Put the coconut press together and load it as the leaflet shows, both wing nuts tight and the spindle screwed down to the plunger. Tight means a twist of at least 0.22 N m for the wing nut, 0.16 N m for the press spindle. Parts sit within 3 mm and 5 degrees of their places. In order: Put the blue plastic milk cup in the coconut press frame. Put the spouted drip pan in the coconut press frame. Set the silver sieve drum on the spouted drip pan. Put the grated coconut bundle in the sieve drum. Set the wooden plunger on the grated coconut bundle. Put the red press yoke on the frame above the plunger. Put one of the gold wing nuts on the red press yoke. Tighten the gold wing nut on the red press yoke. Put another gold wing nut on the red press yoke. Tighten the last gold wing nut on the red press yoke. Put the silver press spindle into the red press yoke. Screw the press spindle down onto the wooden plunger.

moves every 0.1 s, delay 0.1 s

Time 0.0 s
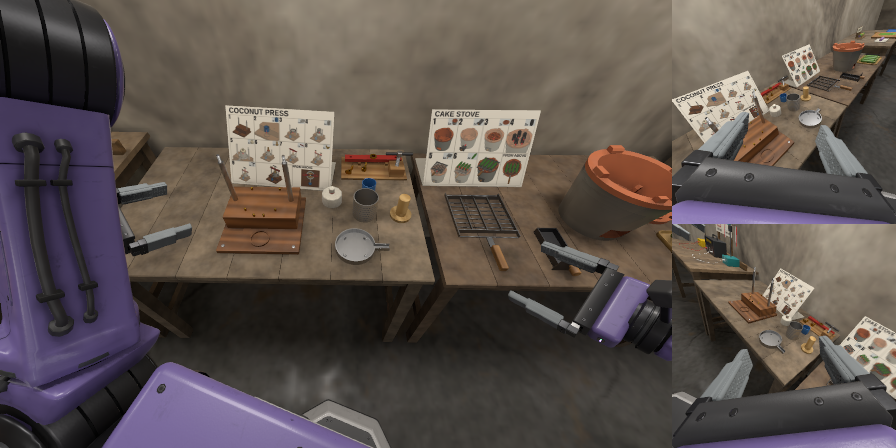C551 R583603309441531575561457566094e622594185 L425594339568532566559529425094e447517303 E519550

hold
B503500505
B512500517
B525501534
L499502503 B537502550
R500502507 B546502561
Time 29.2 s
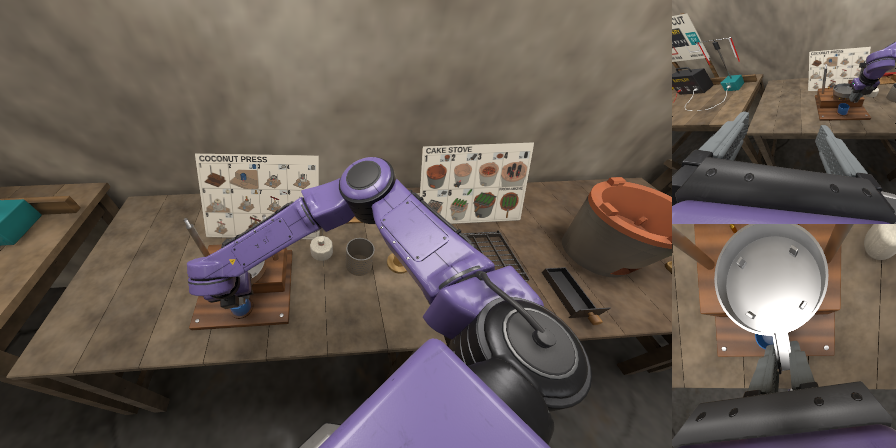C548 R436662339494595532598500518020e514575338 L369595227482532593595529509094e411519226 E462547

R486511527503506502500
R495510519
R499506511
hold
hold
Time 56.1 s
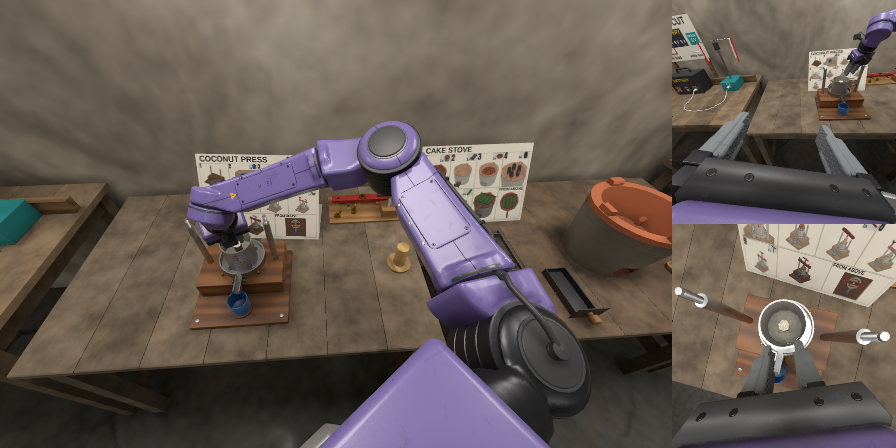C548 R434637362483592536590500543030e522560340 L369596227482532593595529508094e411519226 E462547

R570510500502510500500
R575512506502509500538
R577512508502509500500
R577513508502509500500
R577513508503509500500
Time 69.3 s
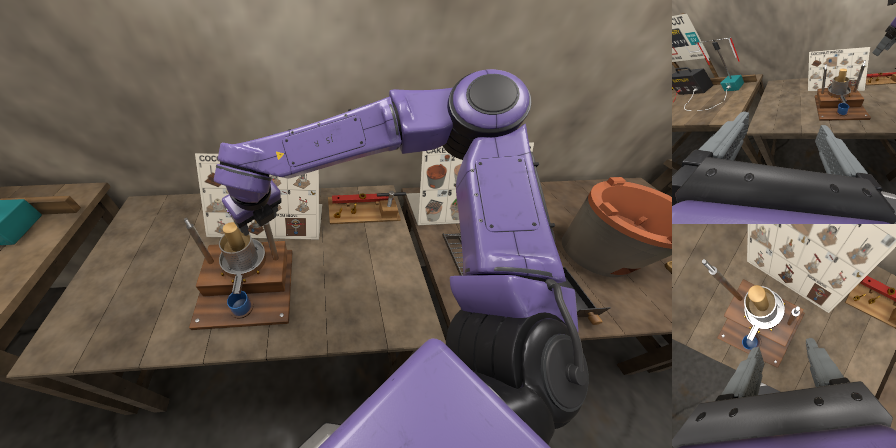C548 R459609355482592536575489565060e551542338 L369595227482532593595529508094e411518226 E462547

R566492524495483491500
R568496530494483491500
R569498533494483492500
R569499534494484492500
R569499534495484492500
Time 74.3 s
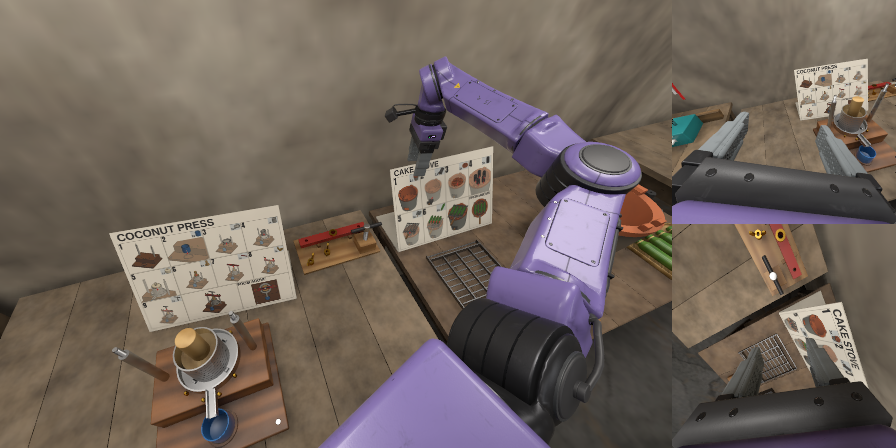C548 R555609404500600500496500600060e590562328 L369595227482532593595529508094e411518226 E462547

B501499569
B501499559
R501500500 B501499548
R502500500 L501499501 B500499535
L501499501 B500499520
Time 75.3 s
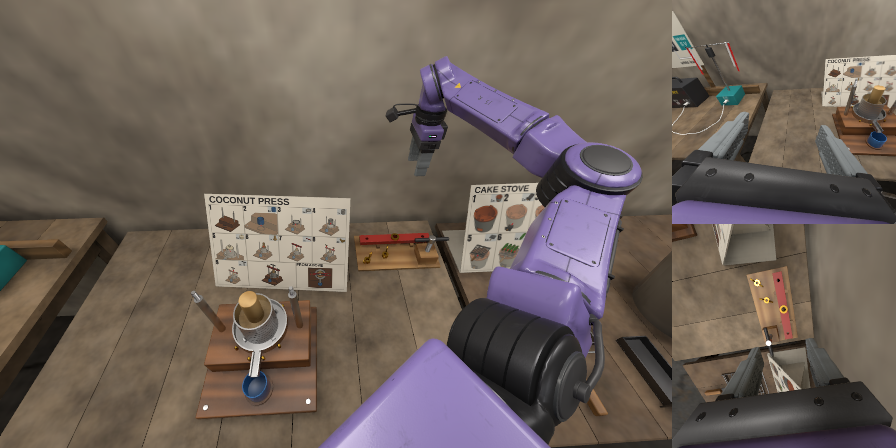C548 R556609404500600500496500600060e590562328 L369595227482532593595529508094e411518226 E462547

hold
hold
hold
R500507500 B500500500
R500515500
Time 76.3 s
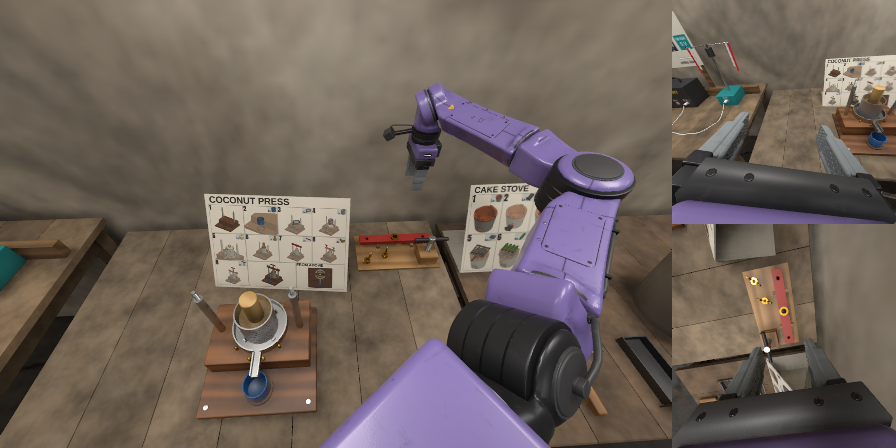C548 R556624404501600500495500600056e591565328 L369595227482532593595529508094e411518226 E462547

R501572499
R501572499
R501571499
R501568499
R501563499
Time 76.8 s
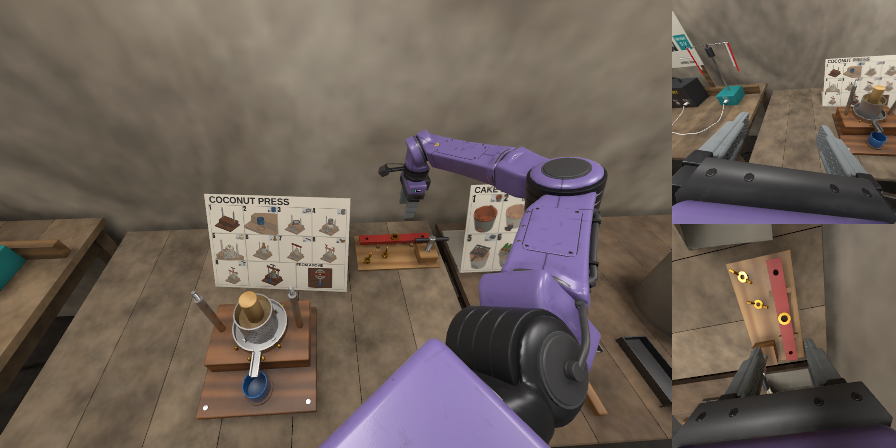C548 R556652404501600499495501600056e589569331 L369595227482532593595529508094e411518226 E462547

R500554499
R500544499
R500533500
R500523500
R500515501
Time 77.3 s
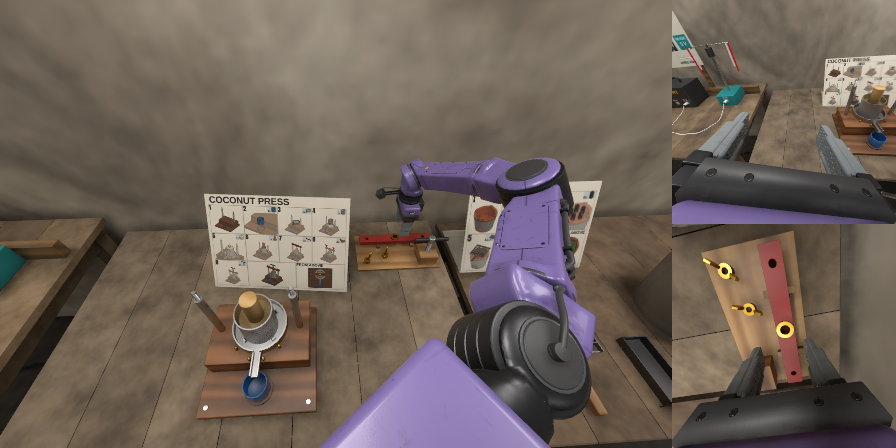C548 R557671403500600500496500600056e582573336 L369595227482532593595529508094e411518226 E462547

R500509500
R500505500
hold
hold
hold
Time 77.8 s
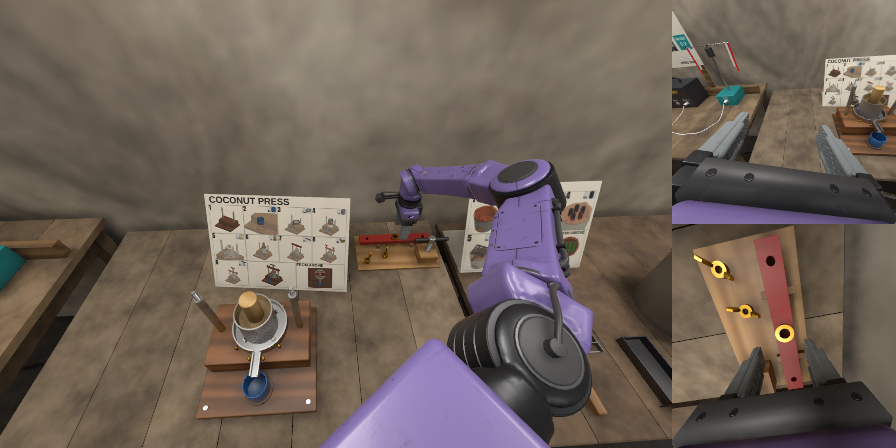C548 R556675403500600500495500600056e580574337 L369595227482532593595529508094e411518226 E462547

R499506501
R498512501
R498521502
R498526503
R498527502
R499526501
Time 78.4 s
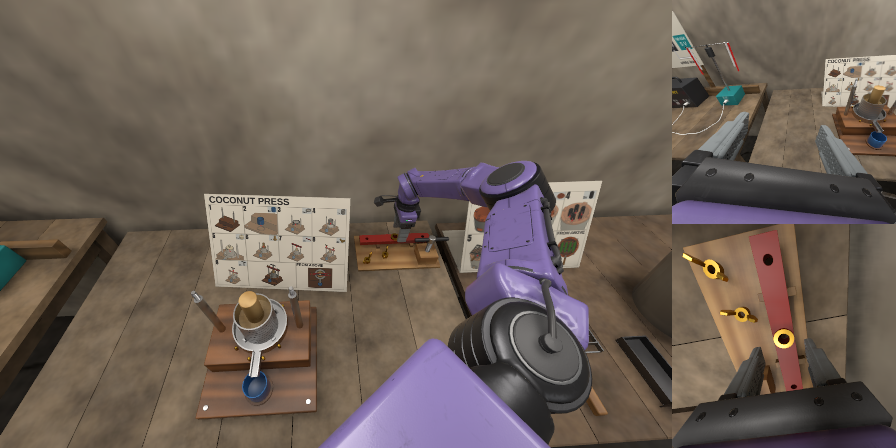C548 R556680404500600500496500600056e577577338 L369595227482532593595529508094e411518226 E462547

R500521500
R500517500
R500511500
hold
hold
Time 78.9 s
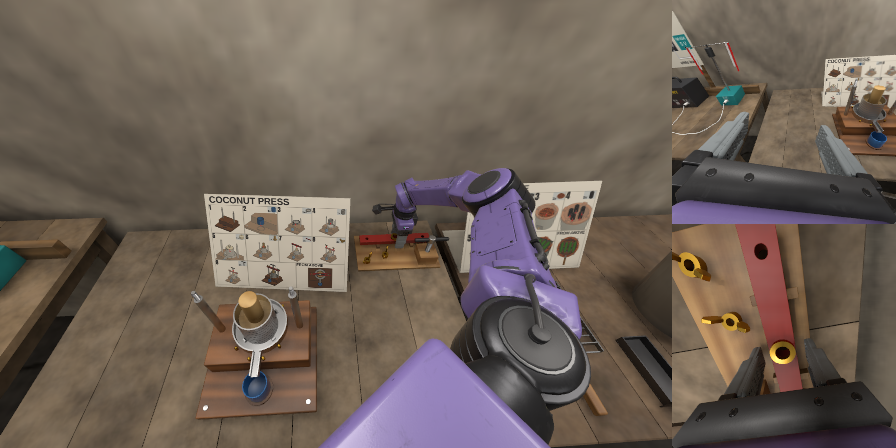C548 R556688404500600500495500600056e572581340 L369595227482532593595529508094e411518226 E462547

hold
hold
R500500500500500501460
R500500500500500501460
R500500500500500500460
R500500500500500500490
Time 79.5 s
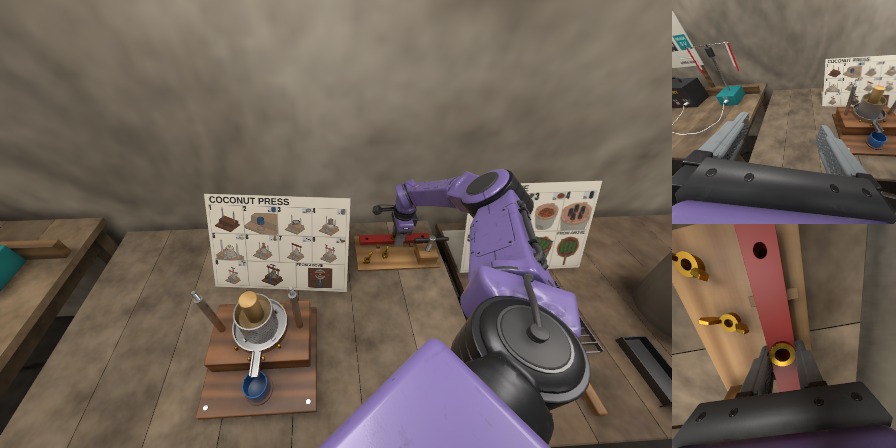C548 R556689404500600500495500600032e572582340 L369595227482532593595529508094e411518226 E462547

R500500500500500500490
R500500500500500500490
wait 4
R500496500
R500492500
R500483500
R500475500
R499473499
R499474498
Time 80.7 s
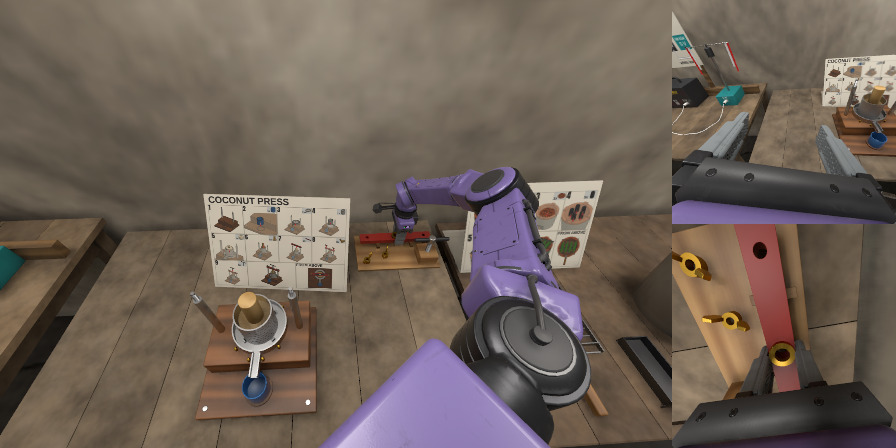C548 R556686404500600500495500600032e574580339 L369595227482532593595529508094e411518225 E462547

hold
R499489500
hold
R500496500
hold
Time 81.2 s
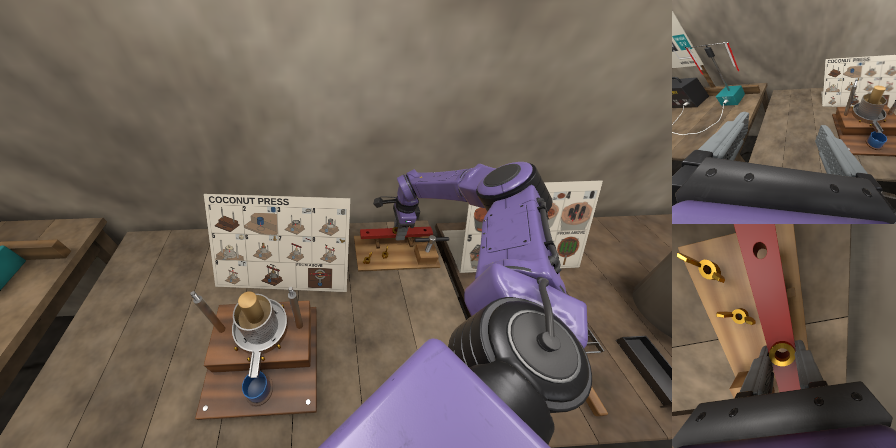C548 R556680404500600500495500600032e576577338 L369595227482532593595529508094e411518225 E462547

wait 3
R500496499
hold
hold
R498490495
R497481491
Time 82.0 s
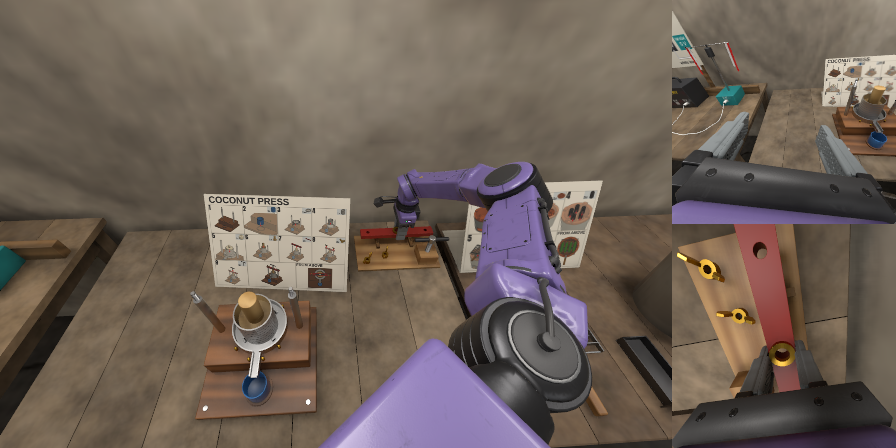C548 R556680404500600500495500600032e577577338 L369595227482532593595529508094e411518225 E462547

R495465484
R494451477
R492439470
R490433467
R489431465
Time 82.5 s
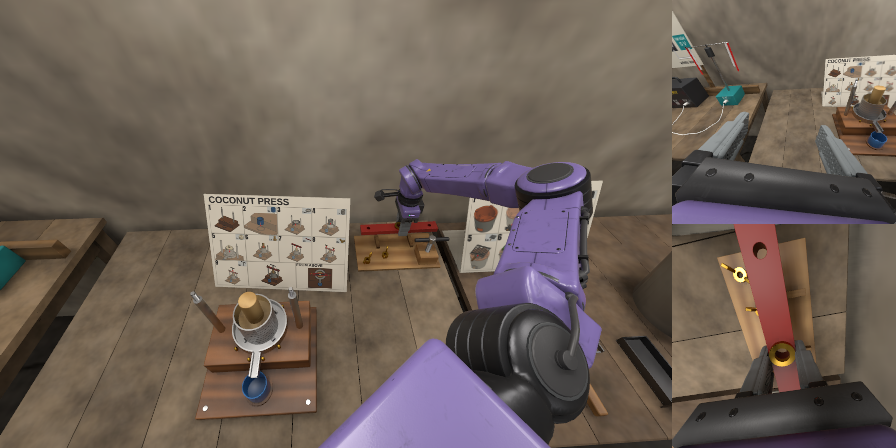C548 R554665397501600500495500600032e587572331 L369595227482532593595529508094e411518225 E462547

R489431466
R489430466
R490430466
R490430466
R488432465
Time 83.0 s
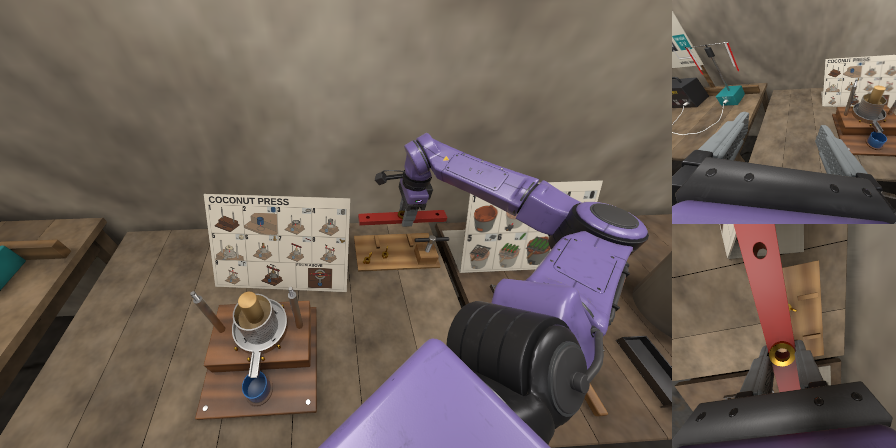C548 R550639384500600500495500600032e601581318 L369595227482532593595529508094e411518225 E462547

R483438464
R477446463
R468456462
R460466461
R451476459
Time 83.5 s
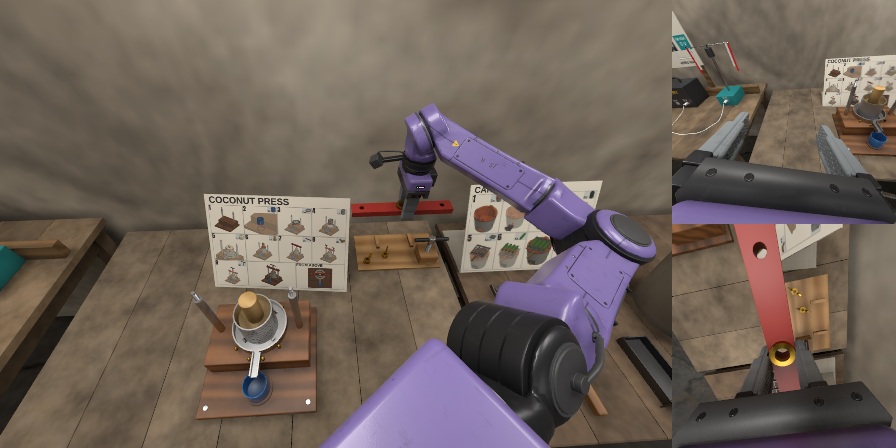C548 R542618370500600500496500600032e603583315 L369595227482532593595529508094e411518226 E462547

R444485458
R439490456
R437493456
R437495456
R437495456
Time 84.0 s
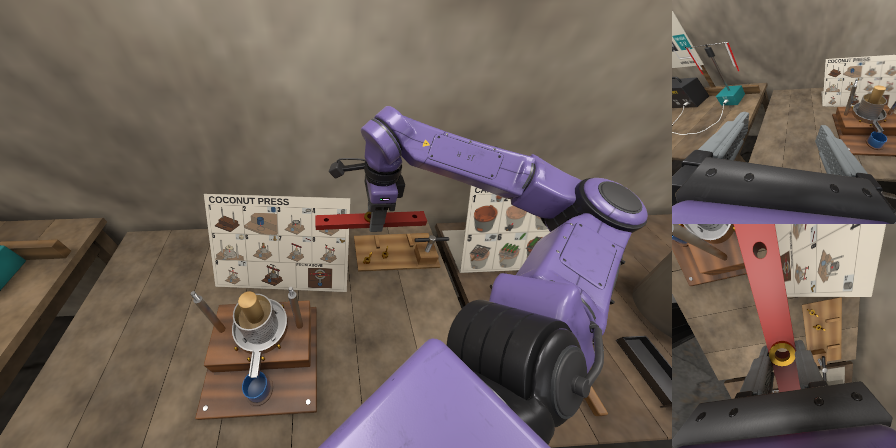C548 R520614355500600500496500600032e598573322 L369595227482532593595529509094e411518226 E462547

R437495456e457459527
R436495456
R436496455
R435496455
R436496455
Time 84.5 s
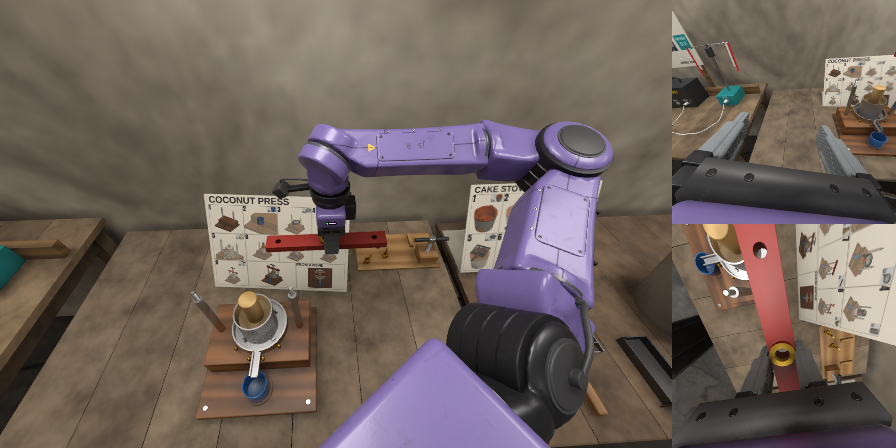C548 R495613339501600501496499600032e581557333 L369595227482532593595529509094e411518226 E462547

R435496456
R436496456
R436497456
R437503457
R441511461
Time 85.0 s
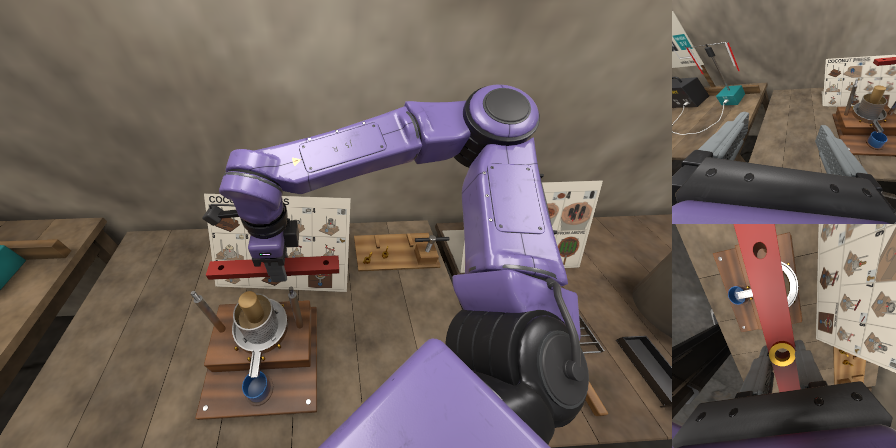C548 R470612323501600501496499600032e554547339 L369595227482532593595529509094e411518226 E462547

R453520469
R467524478
R482523487499500502500
R493517494
R498509497
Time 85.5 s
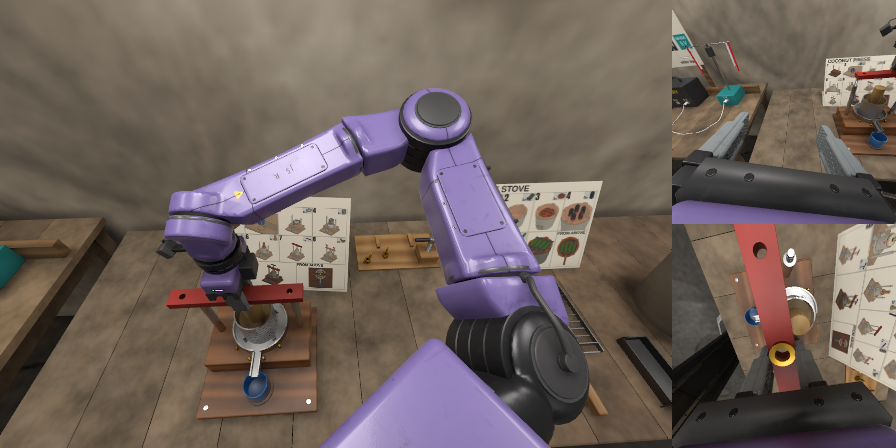C548 R455621313500600500496500600032e534548339 L369595227482532593595529508094e412518226 E462547

R500503498
hold
hold
hold
hold
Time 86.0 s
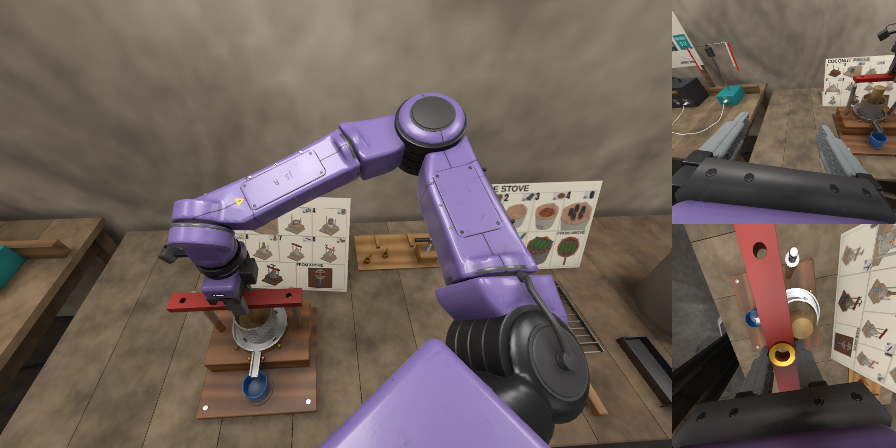C548 R455623313499600500496500600032e533550340 L369595227482532593595529508094e411518226 E462547

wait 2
R500498503
R500498507
R499499515
R499500520
R499500520500500500500
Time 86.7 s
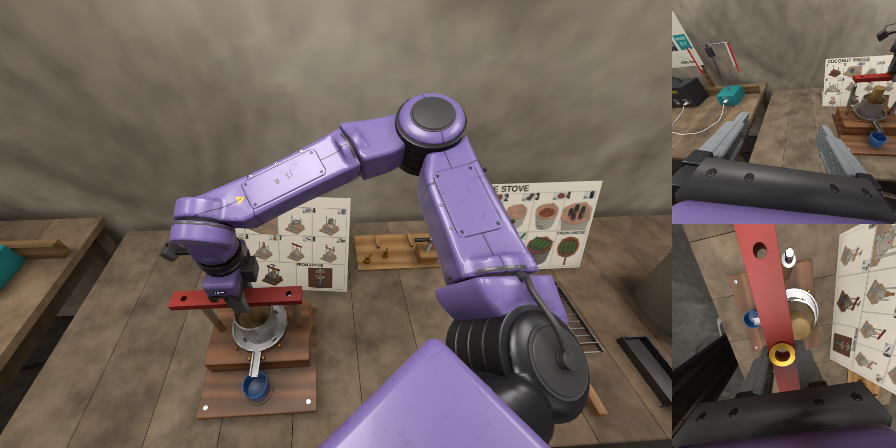C548 R455623315499600500495500600032e533550340 L369595227482532593595529508094e411518226 E462547

R500500516
R500499509
R500499504
R500501501
R500503500
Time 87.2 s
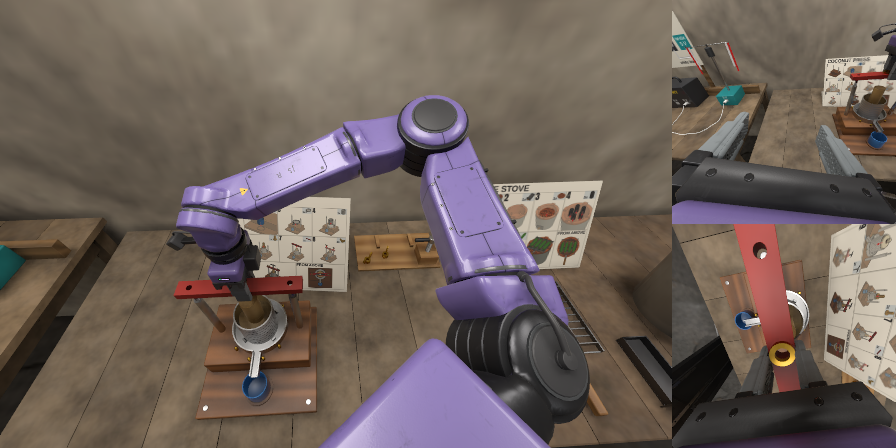C548 R454624320500600499495501600032e534551340 L369595227482532593595529508094e411518226 E462547

R501506499
R501508499
R501511499
R500512499
R500512499
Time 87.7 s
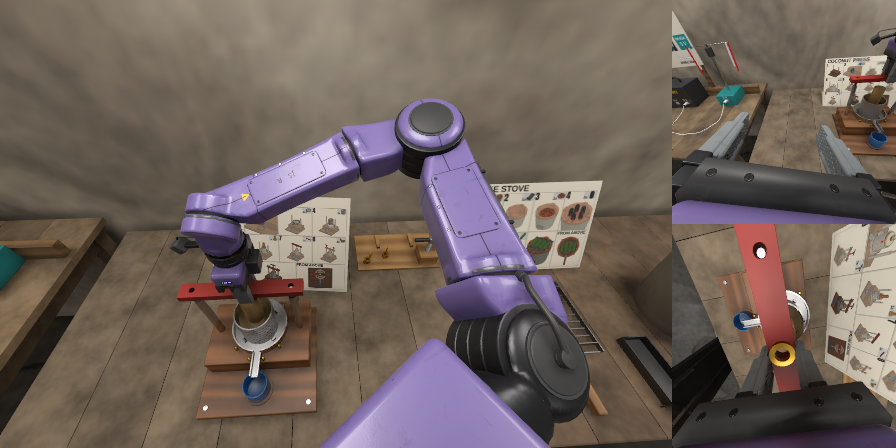C548 R454628321500600500496500600032e534552341 L369595227482532593595529508094e411518226 E462547

R500510499
R500507500
R500503500
hold
hold
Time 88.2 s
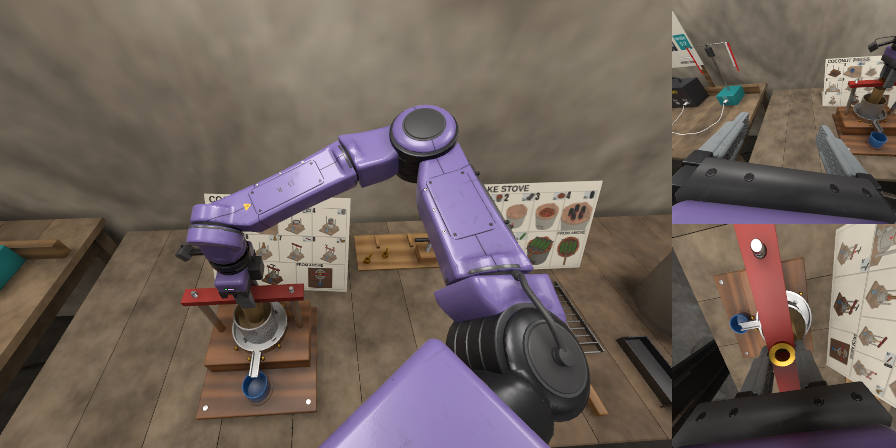C548 R454633321500600500495500600032e533555341 L369595227482532593595529508094e411518226 E462547

R501501499500500500516
hold
hold
hold
R500500500
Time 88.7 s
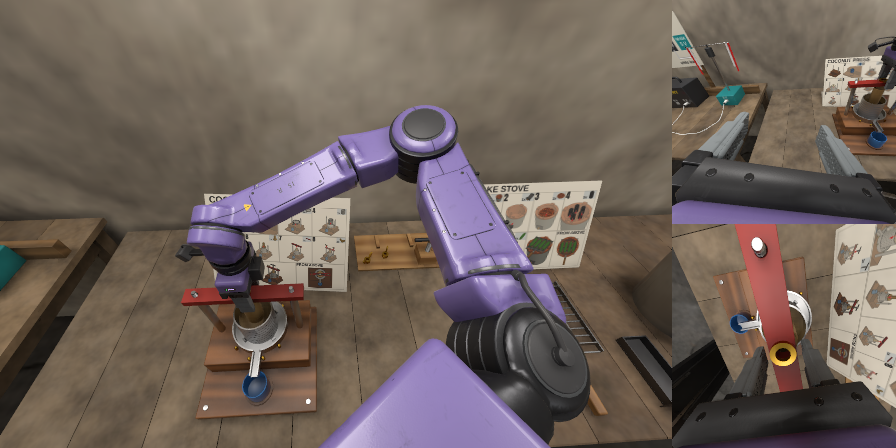C548 R454633321500600500495500600048e532555342 L369595227482532593595529508094e411518226 E462547

R500493500
R501484500
R504470500500502500500
R510461499500505500500
R522461497500511500500
R533466496499517500500
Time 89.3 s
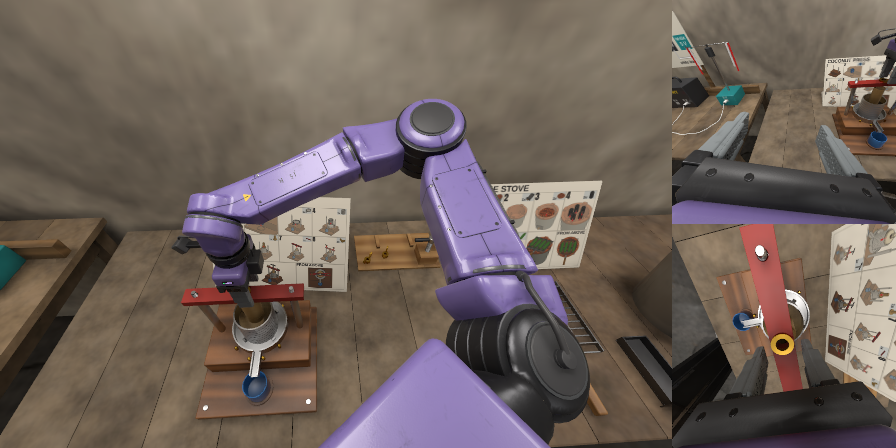C548 R455626321499600500497500600048e535551341 L369595227482532593595529508094e411518226 E462547

R542474498499522500500
R546480502498524500500
R547487509498525500500
R548492515498525500491
R547496521498526499500
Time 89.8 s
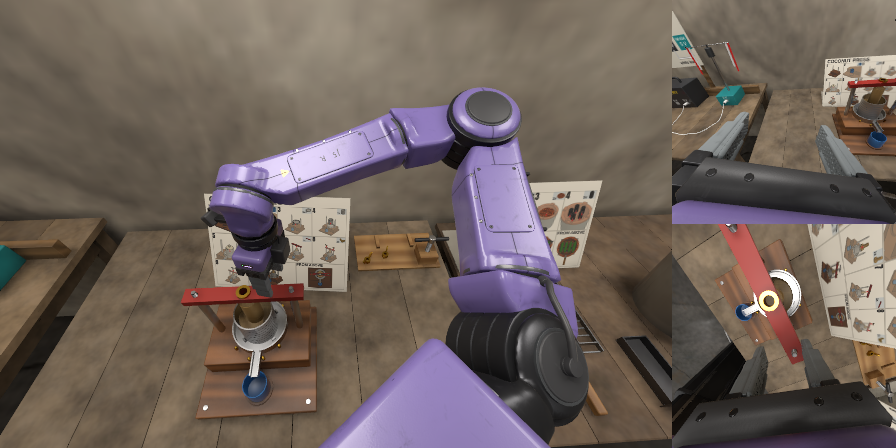C548 R470615321498600499524502597048e552548340 L369595227482532593595529508094e411518226 E462547

R547498525498526499500
R547500528498526499500
R547500529498526499500
R547501529499526499500
R546501529499526499500
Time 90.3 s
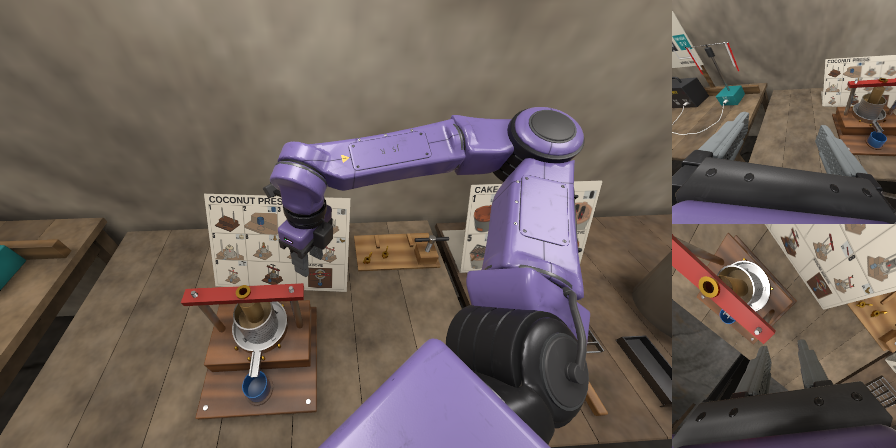C548 R488614330497600497556504583039e574554337 L369595227482532593595529508094e411518226 E462547

R546501529499526499500
R545502530498526499500
R543505529498526499500
R539510529498526499500
R534517530498526498500
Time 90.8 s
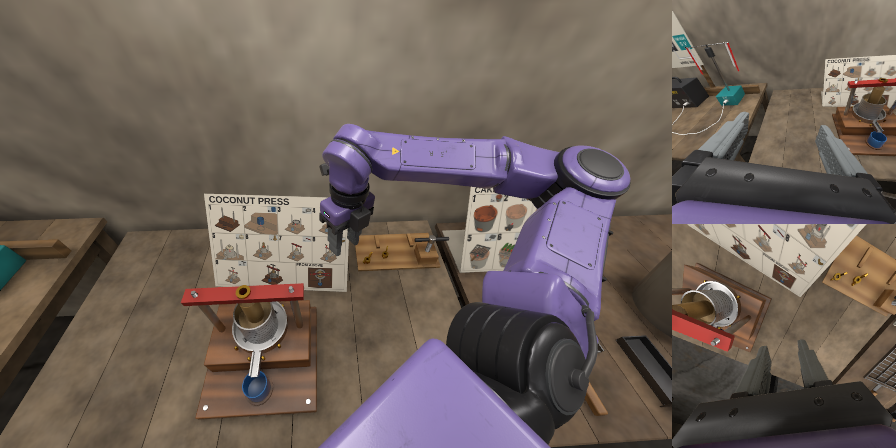C548 R506614341496600495581506558039e591565329 L369595227482532593595529508094e411518226 E462547

R529523530498525498500
R523531530498525498500
R519536530498525498500
R515541530498526498500
R513543530498526498500
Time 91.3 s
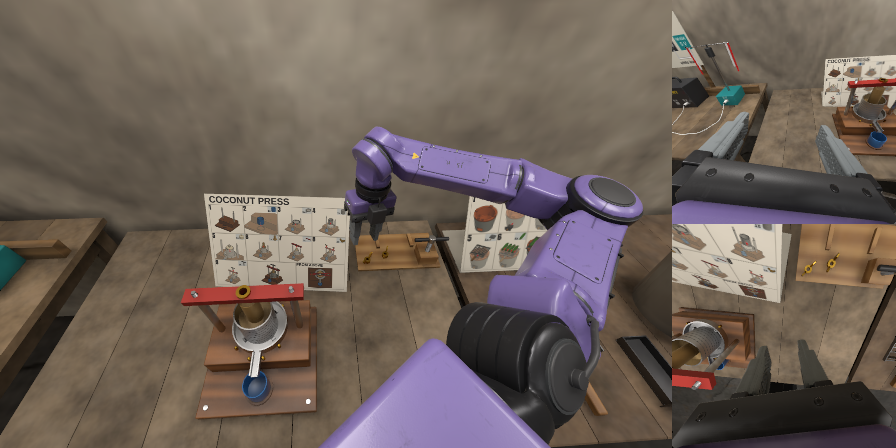C548 R517623353495600494596506527039e597573324 L369595227482532593595529508094e411518226 E462547

R512544530498526499500
R511544529498526499500
R511544530499525499500
R510545529499525499500
R511545530499525499500
